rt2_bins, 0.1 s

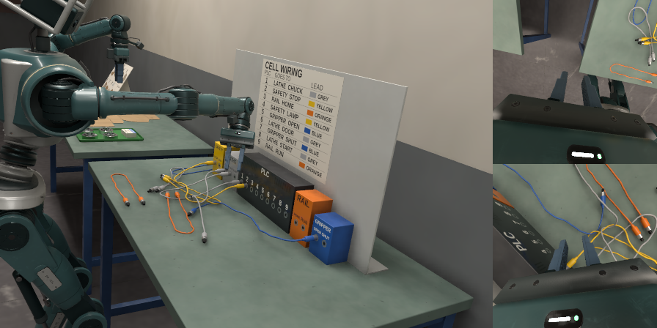R 566 -199 131, -28 -42 -86, -83 55 0, 28. L 328 360 314, 0 0 -100, 0 -100 0, 28. Base. Camera -97 -1420 572, 48 83 -29, 88 -47 11

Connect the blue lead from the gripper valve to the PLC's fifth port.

0 127 125 125 128 128 117 189 128 128 128 128 128 128 190 128 128 128
